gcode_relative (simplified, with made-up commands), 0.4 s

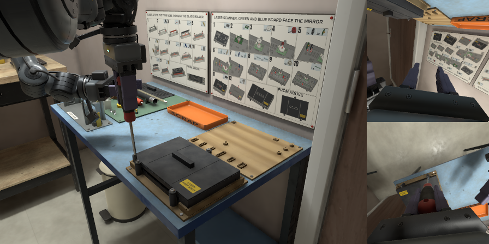R 213 -99 189, -1 0 -100, 18 98 0, 31. L 317 54 162, 70 -71 0, 71 70 0, 44. Base. Camera -34 -605 385, 56 72 -41, 78 -63 -3

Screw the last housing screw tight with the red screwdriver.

T1 G91 G1 X1.2 Y-5.1 Z-0.1 A0.3 B-0.2 C49.0 S0.1
